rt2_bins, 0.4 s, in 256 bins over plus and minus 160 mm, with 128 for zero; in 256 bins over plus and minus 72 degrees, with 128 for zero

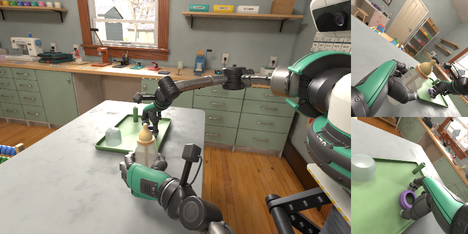R 611 -247 823, 0 0 -100, 67 -75 0, 63, tips 15 8 125, 23 87 125, 6 85 125, -10 40 66, -22 39 59. L 550 14 883, 23 -96 -18, -97 -23 -2, 47, tips 16 -14 124, 21 -75 125, 5 -76 125, -13 -78 121, -28 -87 110. Base. Camera 423 410 1174, 13 -91 -39, -99 -16 5

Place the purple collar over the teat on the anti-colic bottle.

0 128 128 128 128 128 128 116 128 129 128 128 123 128 128 123 128 128 128 128 128 128 128 128 128 128 128 128 128 168 128 128 128 128 128 128 128 128 128 128 128 128 128 128 128 128 128 128
